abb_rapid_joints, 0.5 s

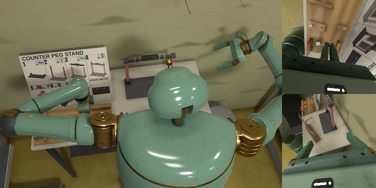R joints 77 51 -70 70 -78 94 71, 543 -236 230, -4 82 -57, 100 5 0, 110. L joints 62 94 -80 135 98 -85 -10, 281 390 106, 0 0 -100, 98 20 0, 7. Torso joints 355. Base. Camera -277 90 1232, 51 3 -86, 6 -100 0
T_ROB_R: MoveAbsJ [76.9,50.6,-69.6,70.2,-77.6,94.4,70.7], vmax, fine, tool0;
T_ROB_R: g_MoveTo 110.0;
T_ROB_L: MoveAbsJ [61.5,94.1,-79.9,134.8,98.4,-84.8,-10.3], vmax, fine, tool0;
T_ROB_L: g_MoveTo 6.9;
Set_torso [354.7];
Set_base [0.0,0.0,0.0];

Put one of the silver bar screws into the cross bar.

T_ROB_L: MoveAbsJ [70.1,79.3,-71.6,129.9,115.4,-106.3,5.3], vmax, fine, tool0;
T_ROB_L: g_MoveTo 0.0;
Set_base [-0.1,0.1,0.0];
